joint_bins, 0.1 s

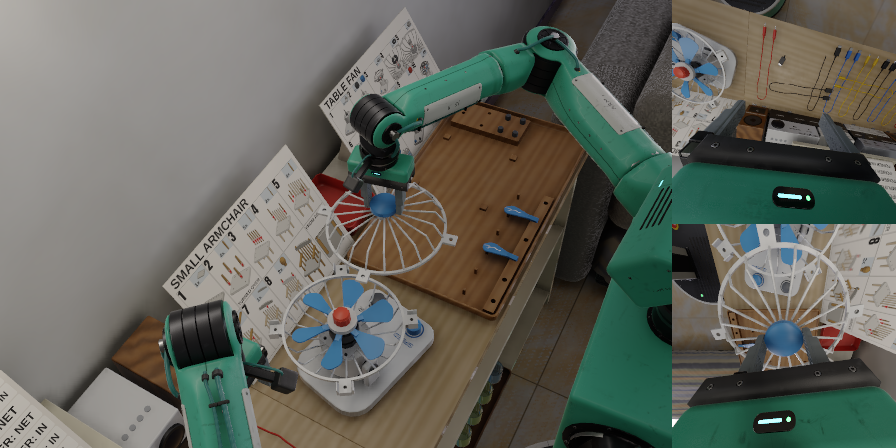R joints 102 39 -87 102 -79 98 -34, 572 -171 320, 0 0 -100, 99 12 0, 52. L joints 106 56 -75 100 105 -115 49, 537 335 428, 0 0 -100, 0 100 0, 110. Torso joints 605. Base. Camera 140 598 1322, 37 -53 -76, -87 -47 -10

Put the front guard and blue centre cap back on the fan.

128 120 129 125 128 127 124 98 128 128 128 128 128 128 128 255 128 128 128 128
